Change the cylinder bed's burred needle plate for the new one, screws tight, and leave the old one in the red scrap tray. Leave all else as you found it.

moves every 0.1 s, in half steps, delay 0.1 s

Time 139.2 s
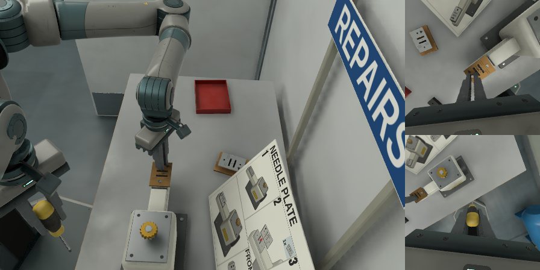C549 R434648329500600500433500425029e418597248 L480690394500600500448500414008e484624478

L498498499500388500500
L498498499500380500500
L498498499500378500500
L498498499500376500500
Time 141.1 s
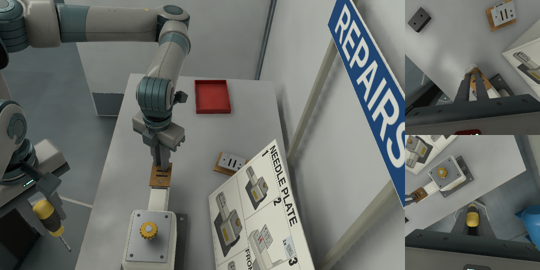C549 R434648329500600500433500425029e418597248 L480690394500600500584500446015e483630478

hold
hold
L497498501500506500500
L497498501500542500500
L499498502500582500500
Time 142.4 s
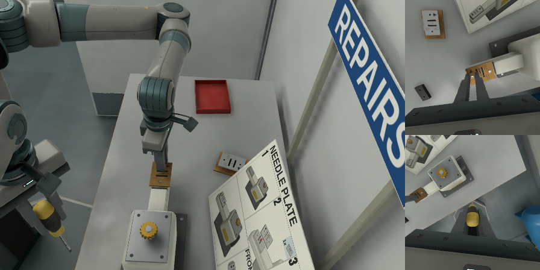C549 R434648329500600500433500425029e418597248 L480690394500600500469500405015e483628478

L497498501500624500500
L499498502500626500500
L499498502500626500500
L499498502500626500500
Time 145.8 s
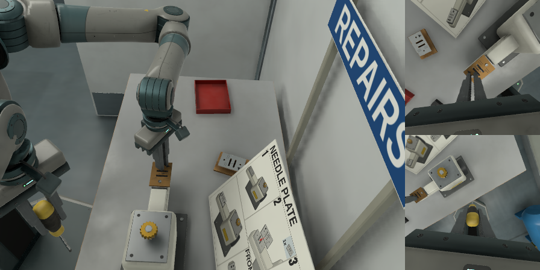C549 R434648329500600500433500425029e418597248 L480690394500600500449500414008e483630478

L497498501498376499500
L497498501498376499500
L499498502498376499500
L499498502500376500500
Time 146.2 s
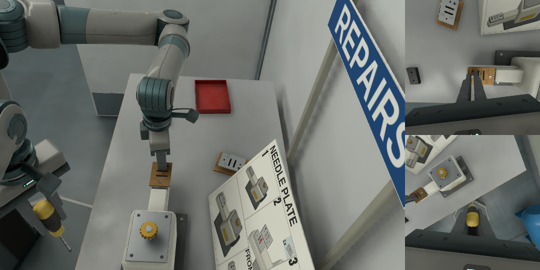C549 R434648329500600500433500425029e418597248 L480690394500600500521500402008e482633478

L497498501500376500500
L498498499500388500500
L498498499500426500500
hold
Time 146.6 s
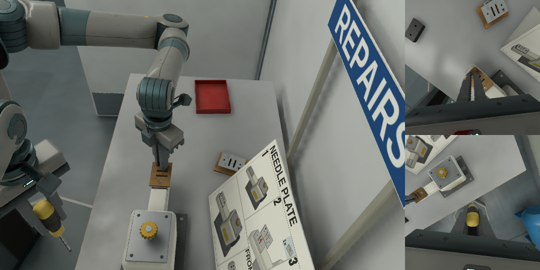C549 R434648329500600500433500425029e418597248 L480690394500600500579500438008e482636477

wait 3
L497496501
L499494502
hold
hold
L497498501500500500507
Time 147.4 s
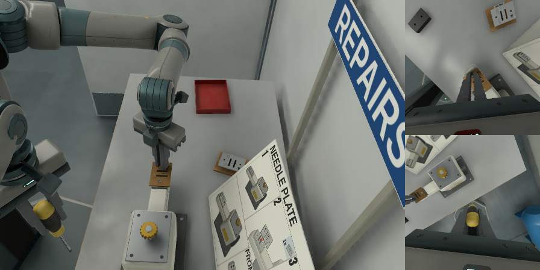C549 R435648329500600500433500425029e418597248 L480690394500600500584500445008e482637477

hold
hold
hold
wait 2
L497498501500522500500
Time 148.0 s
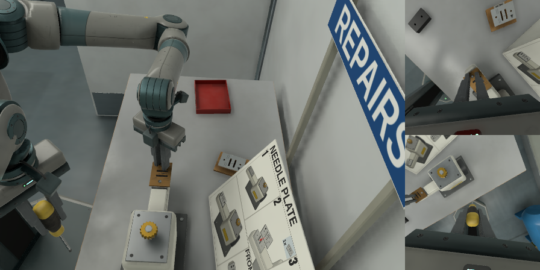C549 R434648329500600500433500425029e418597248 L480690394500600500584500445015e482637477

L497498501500562500500
L500498500500598500500
L500498500500618500500
L500498500500622500500
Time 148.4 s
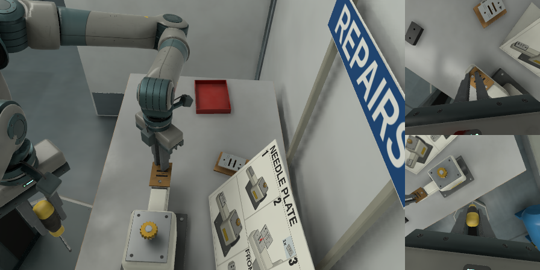C549 R434648329500600500433500425029e418597248 L480690394500600500571500429015e482636477

L497498501500624500500
L497498501500624500500
L497498501500626500500
L499498502500626500500
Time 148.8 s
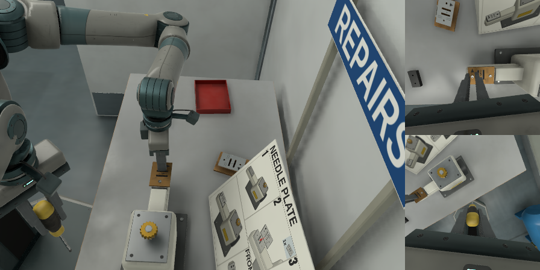C549 R434648329500600500433500425029e418597248 L480690394500600500497500400015e482634477

L499500502500626500500
L497500501500626500500
L497498501501626498500
L497498501501624498500
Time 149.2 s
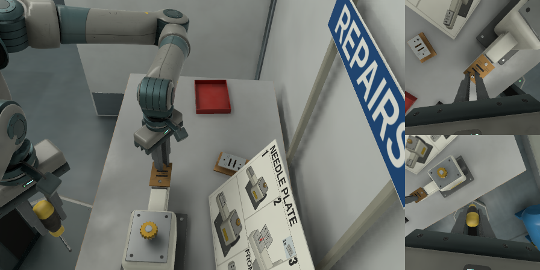C549 R434648329500600500433500425029e418597248 L480690394500600500436500423015e483633478

L498498499500624500500
L498498499500624500500
L498498499500626500500
L497498501500624500500
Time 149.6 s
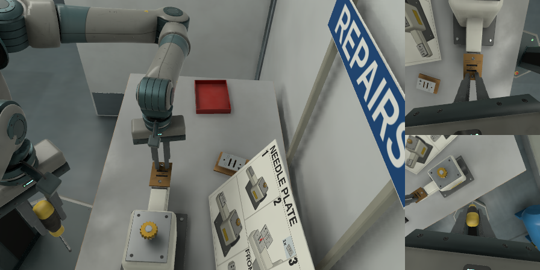C549 R434648329500600500433500425029e418597248 L480690394500600500401500487015e483631478

L497498501500596500500
L499498502500556500500
hold
hold
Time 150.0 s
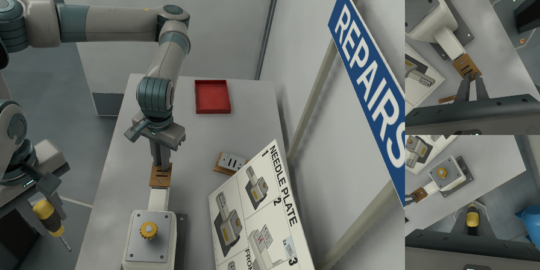C549 R434648329500600500433500425029e418597248 L480690393500600500415500552015e483630478

hold
hold
L498498499500500500494
hold
L498498499500500500497
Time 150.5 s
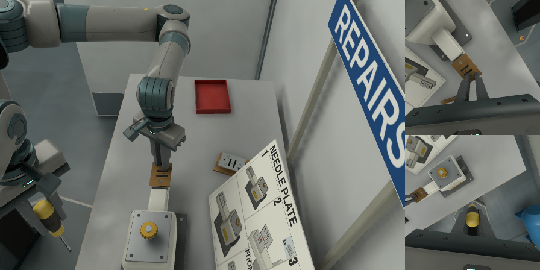C549 R434648329500600500433500425029e418597248 L480690394500600500416500555015e483630478

hold
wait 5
L497498501498488499500
L497498501498450499500
L497498501498412499500
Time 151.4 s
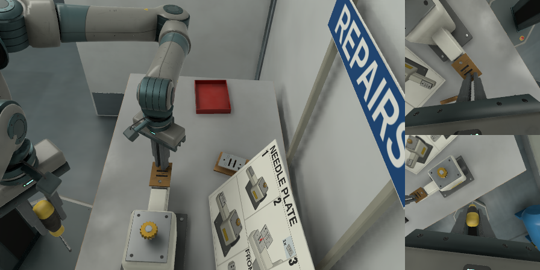C549 R434648329500600500433500425029e418597248 L480690394500600500415500553008e483630478

L497498501500388500500
L497498501500380500500
L497498501500378500500
L497498501500376500500
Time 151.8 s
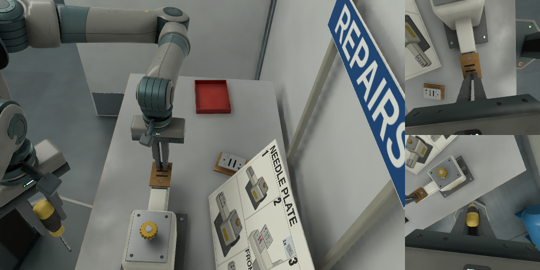C549 R434648329500600500433500425029e418597248 L480690394501600500400501498008e483632478

L497498501500376500500
L497498501500376500500
L497498501500376500500
L497498501500376500500
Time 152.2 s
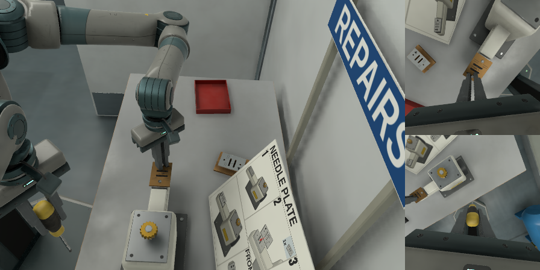C549 R434648329500600500433500425029e418597248 L480690394501600500427501432008e482634477

L497498501500376500500
L497498501500376500500
L498498499498376499500
L498498499498376499500
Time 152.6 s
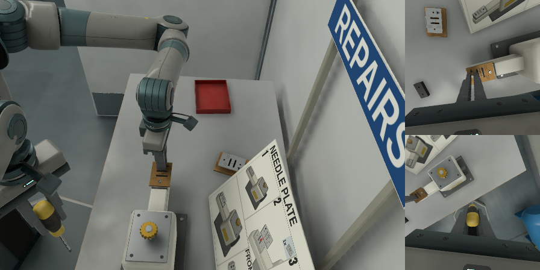C549 R434648329500600500433500425029e418597248 L480690394500600501492501400008e482637477

L498498499498376499500
L498498499500376500500
L497498501500388500500
L497498501500426500500
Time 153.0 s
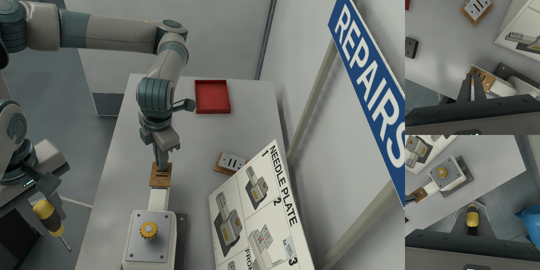C549 R434648329500600500433500425029e418597248 L480690394500600500554500416008e481641476

hold
L497498501498488499500
hold
hold
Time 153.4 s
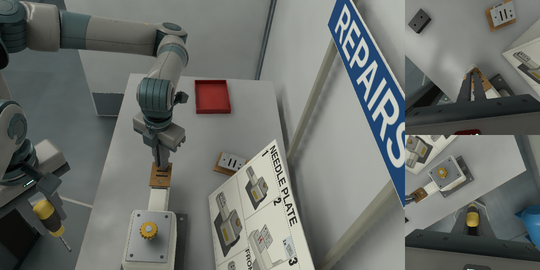C549 R434648329500600500433500425029e418597248 L480690394500600501584500445008e481642476

L497496501
L498494499e504484501
hold
hold
